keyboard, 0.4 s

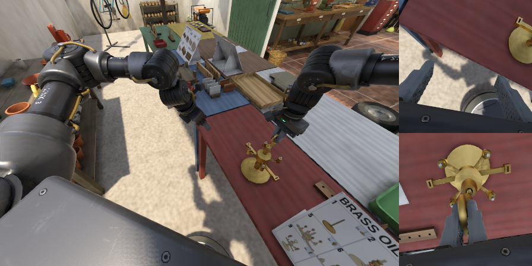R 297 444 360, 0 100 0, -43 0 90, 8. L 7 438 448, 38 87 30, 62 0 -79, 84. Base. Camera 711, 0 75 66, 100 0 0

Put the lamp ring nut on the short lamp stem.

R> a5 f4 w5 i1 x7
